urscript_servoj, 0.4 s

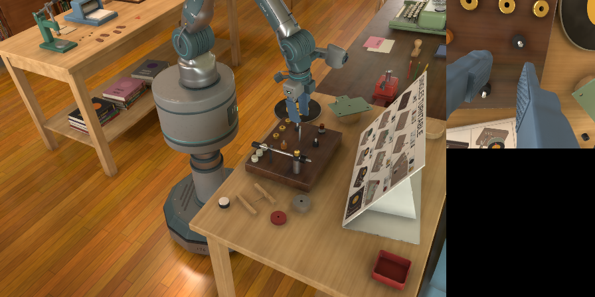R joints 34 25 110 11 45 -12, 465 -250 124, 7 12 -99, 50 86 14, 32. Torso joints 133. Base. Camera 540 -1332 876, -25 73 -63, 97 24 -10
servoj([0.5917, 0.4370, 1.9243, 0.1985, 0.7916, -0.2040])
rq_move(164)
set_torso([0.133])
set_base([0.000, 0.000, 0.0000])

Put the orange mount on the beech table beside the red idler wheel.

servoj([0.7714, 0.5109, 1.8734, 0.2155, 0.8395, -0.5860])
set_base([0.000, 0.000, -0.0001])
